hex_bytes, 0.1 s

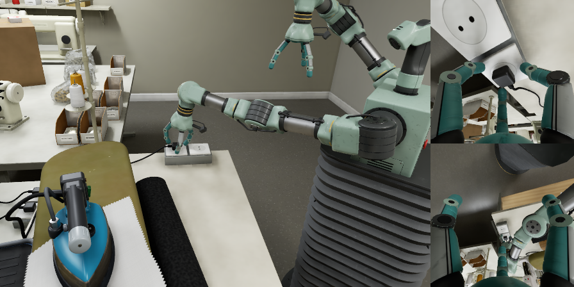R 295 295 1155, 0 100 0, -59 0 -81, 142, tips 0 -82 147, 71 41 147, -71 41 147. L -127 633 1171, -21 97 10, 15 13 -98, 65, tips 0 44 146, 37 -21 147, -30 -17 147. Camera 703, 2 47 88, 100 -5 0

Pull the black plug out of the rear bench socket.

7FD8098008008008000008008008008008008008008008007F8804804800800800BD780076A7DA7798527BD8A385F7B3
